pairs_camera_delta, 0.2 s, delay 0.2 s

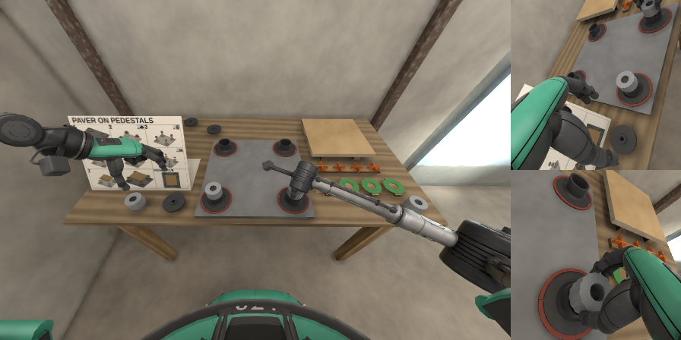R 149 70 623, 0 66 75, 44 -67 59, 50, tips 15 14 124, 24 77 125, 6 79 125, -10 43 56, -21 41 51. L -298 15 459, 0 66 75, -70 54 -47, 84, tips 15 2 124, 23 -96 126, 6 -96 125, -10 -40 66, -21 -39 59. Base. Head 0 45. Camera 586, 0 -66 -75

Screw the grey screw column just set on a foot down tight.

R: position x=+0 y=+4 z=+1 rotation rx=-0.2 ry=+12.3 rz=+13.5 grip=-15 thumb thumb_x=+3 thumb_y=+34 thumb_z=-8 index index_x=-2 index_y=-17 index_z=-3 middle middle_x=+0 middle_y=-17 middle_z=-4 ring ring_x=-1 ring_y=+0 ring_z=+0 little little_x=+1 little_y=+0 little_z=+1 | L: position x=+0 y=+0 z=+0 grip=+1 thumb thumb_x=+0 thumb_y=+0 thumb_z=+0 index index_x=+0 index_y=+0 index_z=+0 middle middle_x=+0 middle_y=+0 middle_z=+0 ring ring_x=+0 ring_y=+0 ring_z=+0 little little_x=+0 little_y=+0 little_z=+0 | base forward=+0 left=+0 turn_left=+0.0
